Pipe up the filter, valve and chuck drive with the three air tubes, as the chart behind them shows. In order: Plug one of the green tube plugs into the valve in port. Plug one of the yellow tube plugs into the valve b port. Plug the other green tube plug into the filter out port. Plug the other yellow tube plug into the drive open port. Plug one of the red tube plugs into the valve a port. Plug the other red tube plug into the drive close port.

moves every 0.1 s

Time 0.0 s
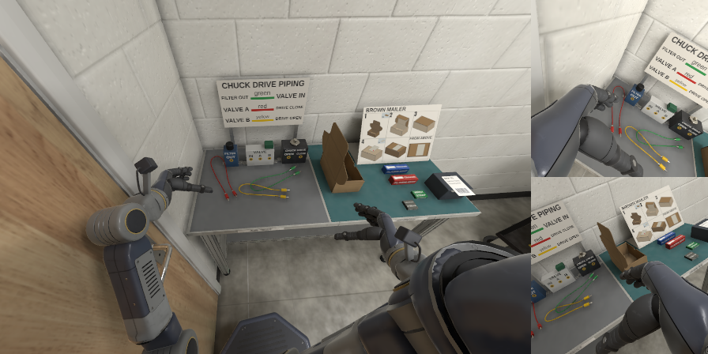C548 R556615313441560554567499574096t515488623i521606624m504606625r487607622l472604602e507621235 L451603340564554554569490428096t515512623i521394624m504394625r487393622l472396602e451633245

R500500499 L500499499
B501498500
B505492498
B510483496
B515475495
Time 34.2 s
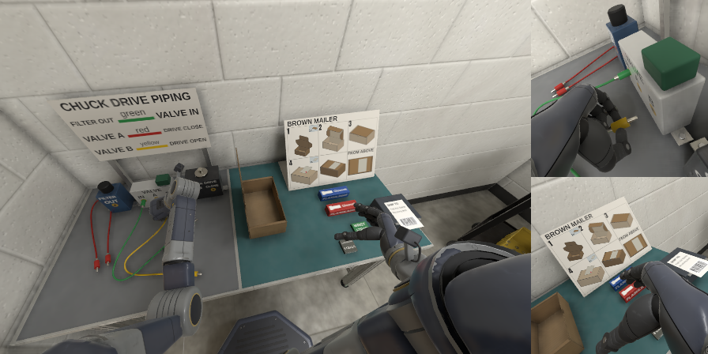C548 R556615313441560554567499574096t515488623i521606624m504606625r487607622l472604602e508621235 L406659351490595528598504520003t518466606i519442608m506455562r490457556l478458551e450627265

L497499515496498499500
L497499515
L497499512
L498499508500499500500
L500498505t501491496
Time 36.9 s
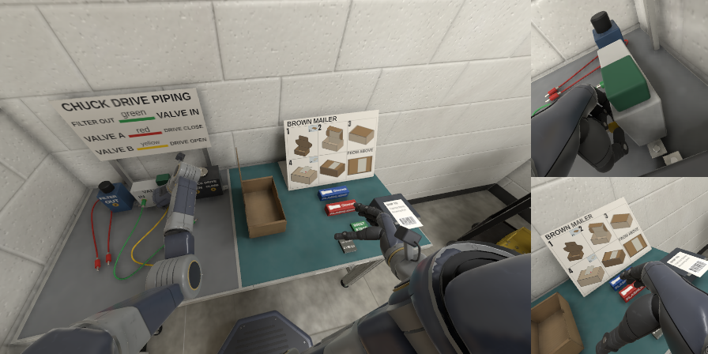C548 R556615313441560554567499574096t515488623i521606624m504606625r487607622l472604602e507621236 L404659362491597524597504524001t515464605i518442608m506455562r490457556l478458551e449618280

L500498506
L501497502
L501498499
L501498497
L501498497500501500500
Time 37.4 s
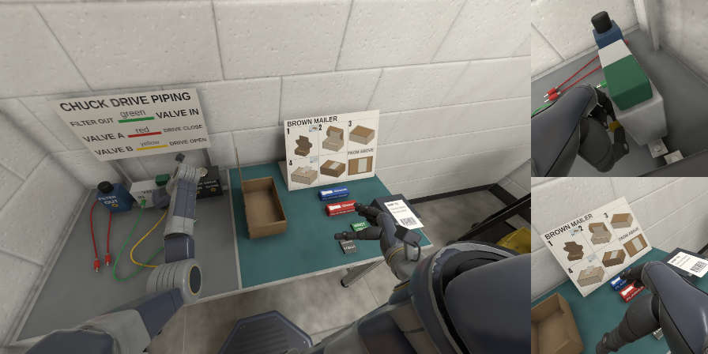C548 R556615313441561554567499574096t515488623i521606624m504606625r487607622l472604602e508621235 L404659360491596525597504523001t517465605i518442608m506455562r490457556l478458551e449620276

hold
Lt503481488i505520486
Lt503479487i505522485
Lt502486492i503515491
L501499499t501496498i501504498
L501499500t500501500i500499500
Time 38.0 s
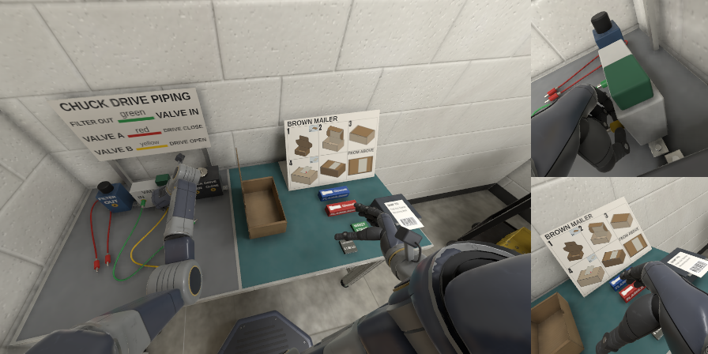C548 R556615313441560554567499574096t515488623i521606624m504606625r487607622l472604602e508621235 L404659360491597524597504523002t517465605i519441608m506455562r490457556l478458551e449620276

L500499500t500503501i499498500
L500499500t500504500i499498499
L500498500t500505500i499495499m500500501r500501501l500500501
L501495499t500508501i499491499m500501505r500502503l500502504
L502484495t500505500i499493499m500502507r500504505l500501503
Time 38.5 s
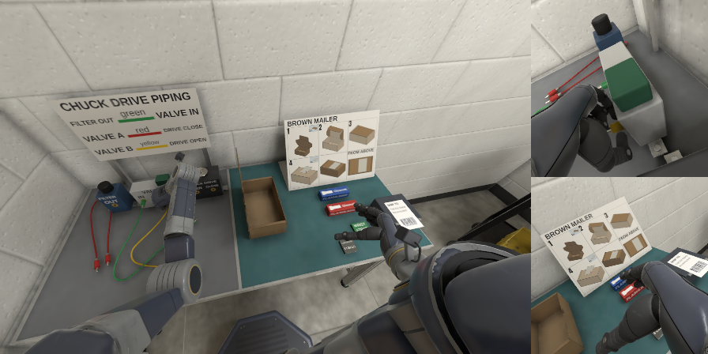C548 R556615313441560554567499574096t515488623i521606624m504606625r487607622l472604602e508621235 L404657360491597525597504522014t517473606i517433608m506455565r490458558l478459553e449619276

L505476490500502500500i500497500m500502507r500502506l501502505
L508478487501507500500m500500506l501500503
L511485485502512500500m500500505l500500503e506514477
L512491484502515500500r500500502l500500502
L512495484502517499500t500500501r500500502
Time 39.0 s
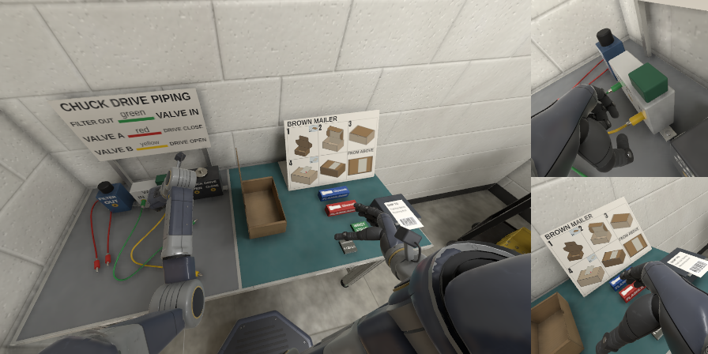C548 R556615313441560554567499574096t515488623i521606624m504606625r487607622l472604602e507621235 L410648353496596529600503503015t517474606i517432608m506457574r490460564l478460558e451625267

L512498484503517499500r500500502l500500502
L512500484503517499500r500500502
L512502484503517499500l500500501
L512503485502517499500l501501501
L512505485502517499500
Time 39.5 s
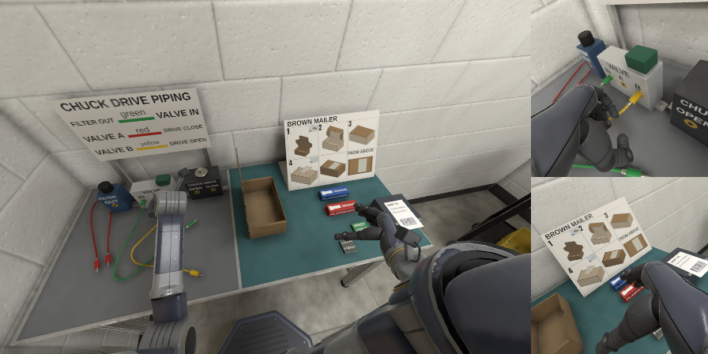C548 R556615313441560554567499574096t515488623i521606624m504606625r487607622l472604602e507621235 L417649345508594532596502471015t517474607i517432608m506457574r490460566l479461560e449632250

L512506485503517498500
L511508486502517498500
L510510487502517498500
L509513489502517498500
L507515490502516498500
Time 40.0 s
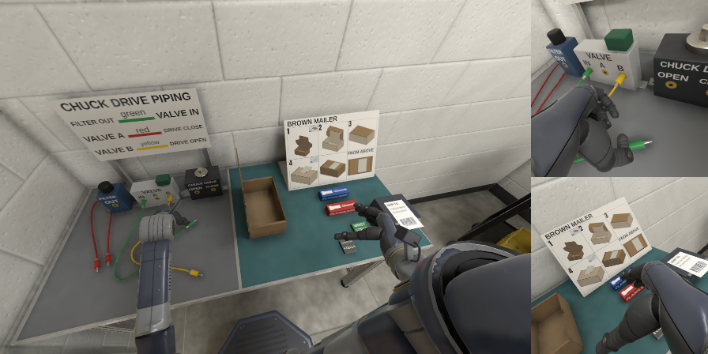C548 R556615313441560554567499574096t515488623i521606624m504606625r487607622l472604602e507621235 L423655339522593531581500442015t517474607i517432608m506457574r490460566l479461560e447635235

L506516491502516498500
L505513493502514498500
L503507495501508499500
L501502498
hold
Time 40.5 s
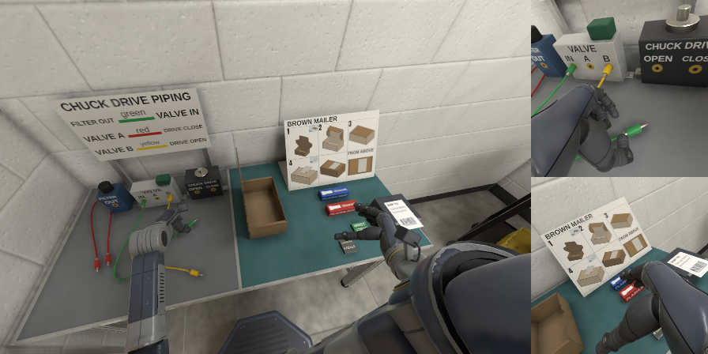C548 R556615313441560554567499574096t515488623i521606624m504606625r487607622l472604602e508621235 L425660336528591529571500429015t517474607i517432608m506457574r490460566l479461560e446635229

hold
L504507502
L507516505500499500500
L507519506
L506518504500499500500
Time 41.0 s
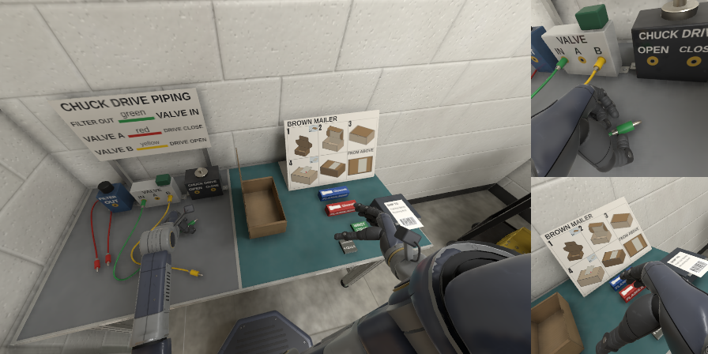C548 R556616313441560554567499574096t515488623i521606624m504606625r487607622l472604602e507621235 L427667339528592529571500430015t517474607i517432608m506457574r490460566l479461560e446635229

L504514502
L502510501
L501505500
hold
hold
